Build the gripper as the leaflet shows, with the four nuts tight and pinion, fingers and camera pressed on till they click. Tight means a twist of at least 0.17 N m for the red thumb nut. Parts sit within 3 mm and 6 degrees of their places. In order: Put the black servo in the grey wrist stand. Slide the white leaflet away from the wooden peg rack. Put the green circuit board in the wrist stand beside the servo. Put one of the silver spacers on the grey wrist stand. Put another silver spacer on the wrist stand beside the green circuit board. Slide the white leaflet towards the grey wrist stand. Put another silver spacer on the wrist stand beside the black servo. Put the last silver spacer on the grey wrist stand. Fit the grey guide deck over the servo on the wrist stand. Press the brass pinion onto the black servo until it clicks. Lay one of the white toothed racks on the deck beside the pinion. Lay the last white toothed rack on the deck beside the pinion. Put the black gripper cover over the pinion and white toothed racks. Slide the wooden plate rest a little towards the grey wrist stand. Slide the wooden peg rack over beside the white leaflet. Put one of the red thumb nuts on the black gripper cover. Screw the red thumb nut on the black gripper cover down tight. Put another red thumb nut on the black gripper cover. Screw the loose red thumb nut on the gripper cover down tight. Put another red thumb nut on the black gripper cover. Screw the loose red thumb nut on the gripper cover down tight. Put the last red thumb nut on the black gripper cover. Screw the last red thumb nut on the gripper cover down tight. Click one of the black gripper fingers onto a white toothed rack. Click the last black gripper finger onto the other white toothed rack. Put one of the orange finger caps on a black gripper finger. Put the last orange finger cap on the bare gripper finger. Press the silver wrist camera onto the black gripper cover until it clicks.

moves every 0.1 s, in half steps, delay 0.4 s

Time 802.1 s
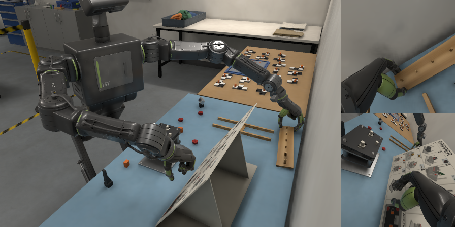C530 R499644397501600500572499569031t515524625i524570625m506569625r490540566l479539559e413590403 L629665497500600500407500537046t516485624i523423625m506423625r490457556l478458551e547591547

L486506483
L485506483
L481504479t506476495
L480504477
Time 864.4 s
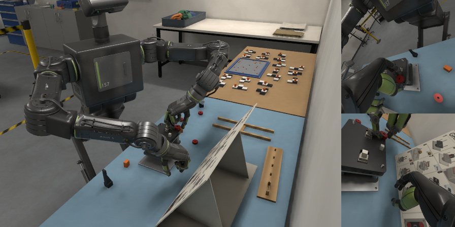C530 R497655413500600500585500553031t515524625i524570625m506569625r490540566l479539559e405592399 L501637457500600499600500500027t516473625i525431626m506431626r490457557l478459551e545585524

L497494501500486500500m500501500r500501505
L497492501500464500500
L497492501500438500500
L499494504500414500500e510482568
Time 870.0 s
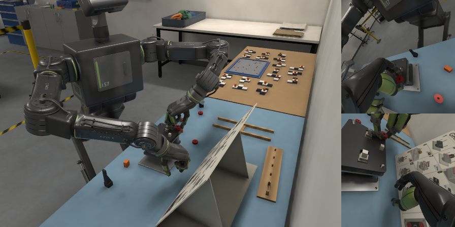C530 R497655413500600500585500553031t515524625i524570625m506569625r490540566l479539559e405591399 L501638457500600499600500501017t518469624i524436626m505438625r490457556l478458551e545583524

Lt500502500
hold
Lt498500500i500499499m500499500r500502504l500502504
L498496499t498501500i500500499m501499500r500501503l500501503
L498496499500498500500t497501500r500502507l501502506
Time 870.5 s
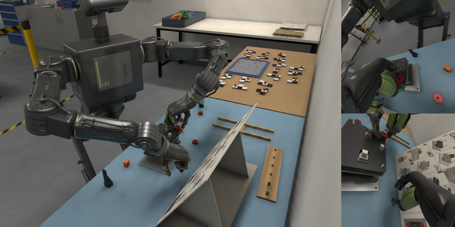C530 R497655413500600500585500553031t515524625i524570625m506569625r490540566l479539559e405591399 L501638457500600500600500500027t518474624i524431626m505433625r490457556l478458551e545583524

L498494499500482500500m501499500r500501504l501500503
L497492501498460499500t499501500l500500503
L497492503498438499500i500501500r500500502l500500502
L499494504500422500500r500500502e508480561
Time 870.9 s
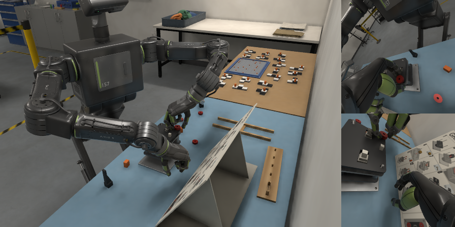C530 R497655413500600500585500553031t515524625i524570625m506569625r490540566l479539559e405591399 L501637457500600500600500501028t516474624i524430625m506432625r490459559l478460554e545583524

L499496502500414500500r500500502
L499496502498414499500r500500502l501500501
L497498501497420501500r500500502e498462541
L497502503499428502500
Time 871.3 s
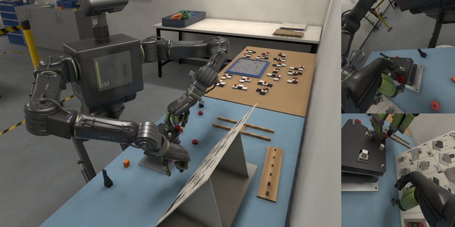C530 R497655413500600500585500553031t515524625i524570625m506569625r490540566l479539559e405592399 L501636457501600500590500543028t515475624i524431625m506431625r490460564l478460558e547581535

L497502503500434500500l500501501
L496504501500444500500
L496504499500456500500t500496500i499505500m500505500
L498502499500476500500
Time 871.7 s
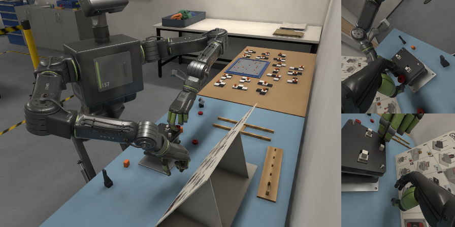C530 R497655413500600500585500553031t515524625i524570625m506569625r490540566l479539559e405592399 L501637457500600499550501587028t515475624i524431625m506431625r490460566l479460559e546574544

Li500505500m500505500
Lt499497500i500499500m500505500
Lt499497501i500499500m500505500
Lm500501500
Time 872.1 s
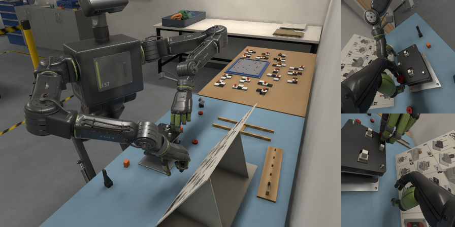C530 R497655413500600500585500553031t515524625i524570625m506569625r490540566l479539559e405592399 L501638457500600499520501598023t516472624i524434625m506435625r490460566l478461560e546573543

Lt501495499i499505499m500504498
Lt502486495i499509498m499508496r500500497l501499498
Lt502481493i499512497m499512495
Lt502483494i499510497m499510496r500500497l501499497
Lt501485495r500500497l501500497
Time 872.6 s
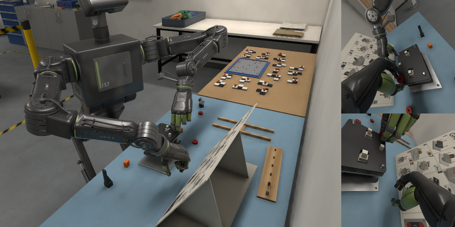C530 R497655413500600500585500553031t515524625i524570625m506569625r490540566l479539559e405592399 L501638457500600499520501598019t515470625i524435626m507437626r490460566l478461560e546572543

Lr500500497
L497498503500506500500r500500497l500500498
L497498503500520500500r500500497l500500498
L499498504500534500500t502482494i498511497m500510496l500500498
L499498504500548500500t502480493i498512497m500511496r500499497l500499498
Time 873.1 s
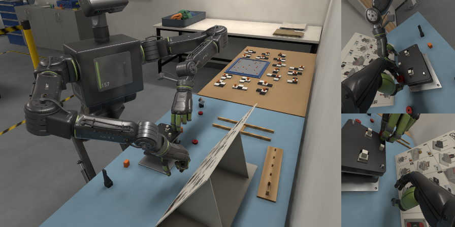C530 R497655413500600500585500553031t515524625i524570625m506569625r490540566l479539559e405592399 L501638457500600499520501598016t515469624i524436625m506439625r490460562l479460556e546573543

L499498504500558500500t501478492i498514496m500512495l500499498
L499498504500562500500t499479492
L499498504500564500500t497479492i498516495r500499499l500499498
L496500505502564501500t498481493m500509496e502520467
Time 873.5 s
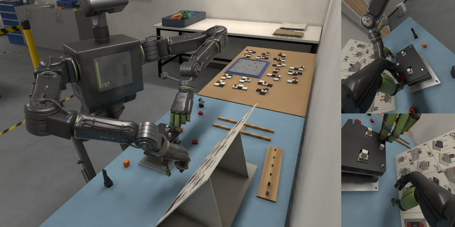C530 R497655413500600500585500553031t515524625i524570625m506569625r490540566l479539559e405592399 L501638457500600499542501591016t518468624i524435626m506439625r490460559l479460553e546573544

L494498505502560501500i497518494r499499499
L494498505502550501500
L496498507502534501500t501481493i496520493r499499499
L495498509500518500500
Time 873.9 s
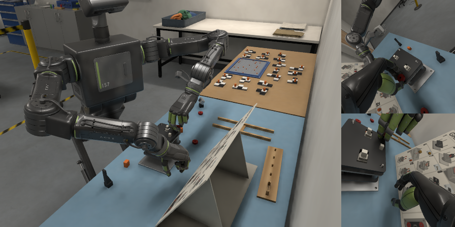C530 R497655413500600500585500553031t515524625i524570625m506569625r490540566l479539559e404591399 L502638456500600499578501563013t518466623i525433626m505442624r490458557l478459551e547577540

Li498521493m501504498
hold
hold
Lt501488496i498513496m500502499
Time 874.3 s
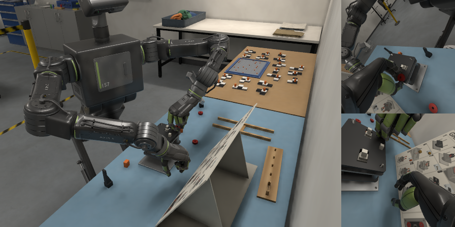C530 R497655413500600500585500553031t515524625i524570625m506569625r490540566l479539559e404591399 L502638456500600498591501541011t515465623i523433626m505446623r489458556l478458551e547580534

Lt502499500i499502500m499500500
Lt503504501i499498500m499498500
L496496511t503506501i499496500m500495500
Lt503508500i499494499m500489500r500501501l500501501
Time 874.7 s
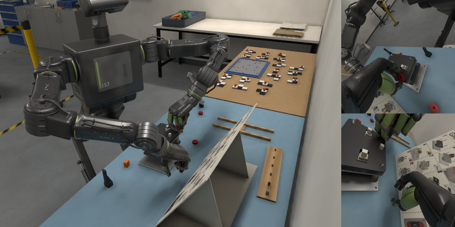C530 R497655413500600500585500553031t515524625i524570625m506569625r490540566l479539559e404591399 L502638455500600498591501541008t511463622i525434626m506446623r489458556l478458551e547580534

Lt502508501i499496499m501486501r501503503
Li500498499m501486501r500502506l500501504
Li500503500m502490501r500501505
Li500504500m501497500l501501506
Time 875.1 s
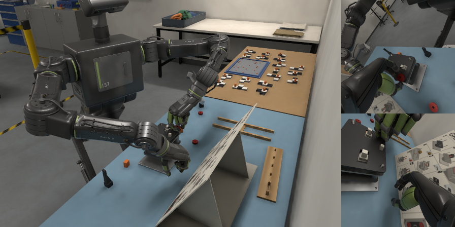C530 R497655413500600500585500553031t515524625i524570625m506569625r490540566l479539559e404591399 L502638456500600498591501541019t514469623i524429626m505441624r490458556l478459551e547580535

Lm501502500r500500502
L498496499500492500500i500502500m500504500r500500502l500500503
L493492502500476500500r500500502l500500502
L492492504501456498500r500500502e501478530
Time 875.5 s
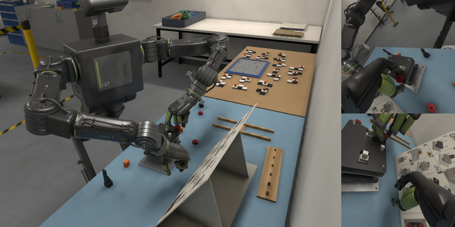C530 R497655413500600500585500553031t515524625i524570625m506569625r490540566l479539559e405592399 L502638457500600499592500540032t515475624i524429626m506427625r490460562l478460555e547580535

L495492503501436498500r500500502e498468533
L496494501500426500500r500500502e496460532
L497498501499430502500
L497500501500436500500
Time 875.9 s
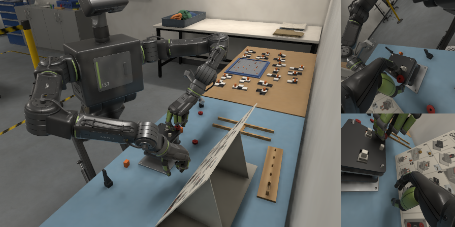C530 R497655413500600500585500553031t515524625i524570625m506569625r490540566l479539559e405592399 L501637457501600499583500556029t515475624i524431626m507431625r490460564l478460559e547578538

L497502501500442500500
L496504501498450499500t500498500i500503500m500502501
L496504501498466499500t500495500i500506500m500504501
L498500499500486500500m500505500
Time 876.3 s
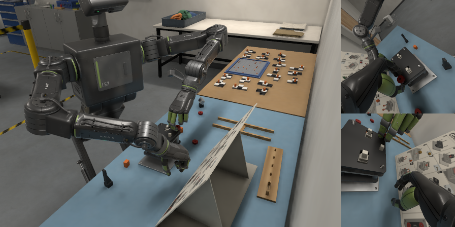C530 R497655413500600500585500553031t515524625i524570625m506569625r490540566l479539559e405591399 L501637457501600500544500590029t515475624i524431626m507431625r490460566l478461559e546570543

Lt500495500i500506500m500506500
Lt500496500i500501500m500506500
Lt500500499i500503499m500501499
Lt501489496i499508497m499505497r500500499l501500499
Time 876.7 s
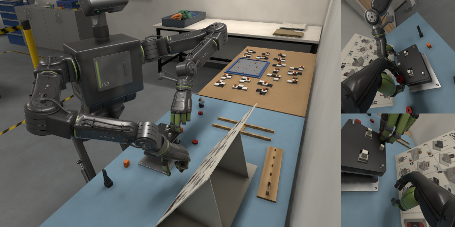C530 R497655413500600500585500553031t515524625i524570625m506569625r490540566l479539559e405592399 L500638457500600499520501598022t515471624i524435626m506434626r490460566l478461559e546569543

L497500503t502481493i498512496m499509495r500500497l501500497
Lt502480493i498512496
Lt502482495r500500497
Lr500500497l501499498
L499498502500510500500l501499498
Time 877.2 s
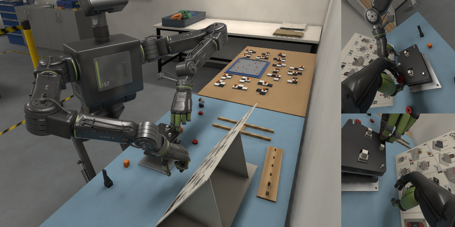C530 R497655413500600500585500553031t515524625i524570625m506569625r490540566l479539559e405591399 L501638457501600499520501598017t515469623i524437625m506437625r490460565l479460558e546569543

L499498502500524500500r500500497l500499498
L499500504500540500500t502482494r500499497l500500498
L501498504500554500500t502480493i497513496m500510496l500500498
L501498504500560500500t501477491i497515495m500511495r500499497l500500498
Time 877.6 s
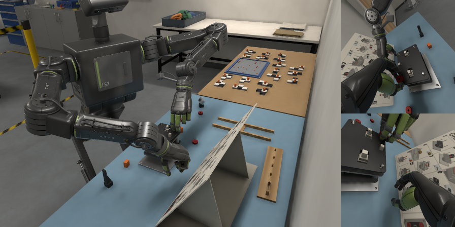C530 R497655413500600500585500553031t515524625i524570625m506569625r490540566l479539559e405591399 L501638457500600499523501597016t515468624i524437625m506437625r490460561l479460555e546570543

L501500504500562500500t499477490i497518494m500512495l500499498
L499500504500564500500t496477490r500499498
L499498504500564500500t494478491i497520493
L499498504500556500500t491479491r500498499e500516466
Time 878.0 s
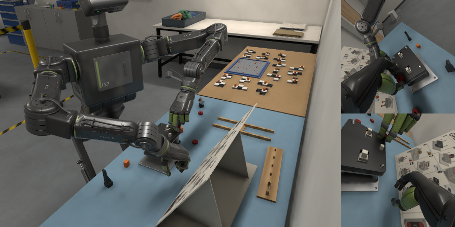C530 R497655413500600500585500553031t515524625i524570625m506569625r490540566l479539559e405591399 L501638457500600499556501583015t520467624i524435626m505438624r490459558l479459553e546571543

L497498503502544501500
L496498507502528501500
Lt494478491i497521493m501507497
hold
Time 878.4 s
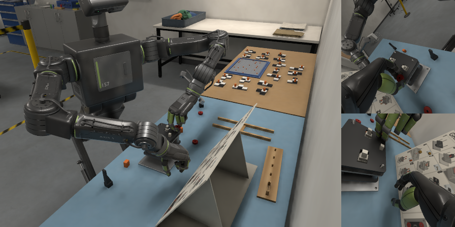C530 R497655413500600500585500553031t515524625i524570625m506569625r490540566l479539559e405591399 L502638457500600498586501551013t520465623i524434626m505440624r490458556l478459551e547577537

hold
Lt495486495i499514496m501504498
Lt499497499i500503499m500501499
Lt500502500i500498500m500499500
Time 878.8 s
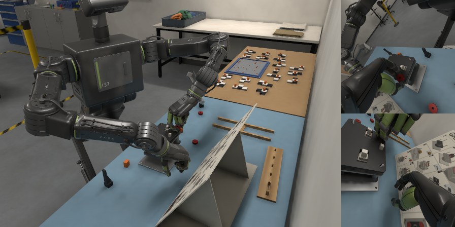C530 R497655413500600500585500553031t515524625i524570625m506569625r490540566l479539559e404591399 L502638456500600498591501541014t519466623i524434626m505441624r490457556l478459551e546578535

Lt500504500i499496500m500497500
Lt499506500i499496500m500494500r500500501l500500501
L496498507503502499500t497507500i499498499m501492500r500500503
Lt497505501i500501499m501493500r500501504l500502505
Lt497503501m502495501r500502507l500501503
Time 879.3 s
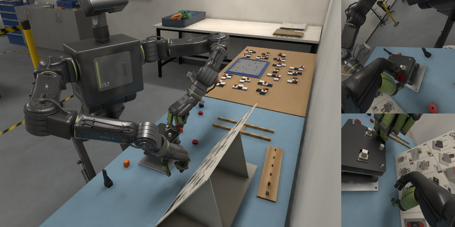C530 R497655413500600500585500553031t515524625i524570625m506569625r490540566l479539559e404591399 L502638457500600498591501541017t519467623i524431626m504440624r490457556l478459551e546578535

Lm502497501l501503504
L498496499i500501500m502501500r499500503l501501503
L497494501500494500500m501502500r500500502l501501503
L493492502498478499500m500502500r500500502
